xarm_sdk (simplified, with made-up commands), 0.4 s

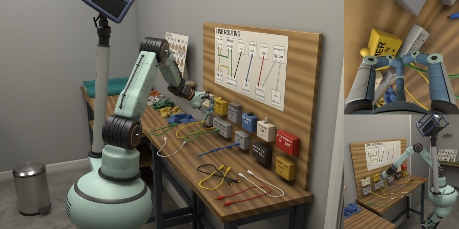R 537 370 158, 78 -3 -63, -63 3 -78, 5, tips 0 -6 127, 13 2 132, -12 2 132. Base. Camera -288 -1295 714, 32 90 -29, 94 -35 -2
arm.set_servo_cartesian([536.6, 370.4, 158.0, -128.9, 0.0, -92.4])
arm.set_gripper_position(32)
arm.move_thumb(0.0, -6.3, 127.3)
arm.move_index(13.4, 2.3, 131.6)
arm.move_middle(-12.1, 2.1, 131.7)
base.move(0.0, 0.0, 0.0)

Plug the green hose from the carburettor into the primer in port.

arm.set_servo_cartesian([534.9, 363.7, 153.3, -130.0, 0.0, -93.5])
arm.set_gripper_position(0)
arm.move_thumb(0.0, -6.4, 127.6)
arm.move_index(1.2, 0.7, 123.8)
arm.move_middle(-0.2, 0.1, 123.9)
